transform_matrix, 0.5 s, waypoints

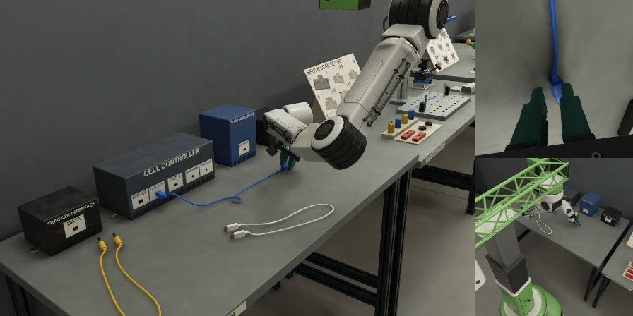R 711 -6 26, 39 -31 -86, 92 8 39, 19. Base. Camera -104 1139 629, 62 -69 -38, -75 -65 -5
matrix: 0.057 0.918 0.392 0.711 0.947 0.075 -0.314 -0.006 -0.317 0.389 -0.865 0.026; gripper: 0.019
base: 0.000 0.000 0.000

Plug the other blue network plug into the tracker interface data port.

matrix: 0.058 0.917 0.394 0.723 0.946 0.075 -0.314 -0.005 -0.318 0.391 -0.864 0.020; gripper: 0.014
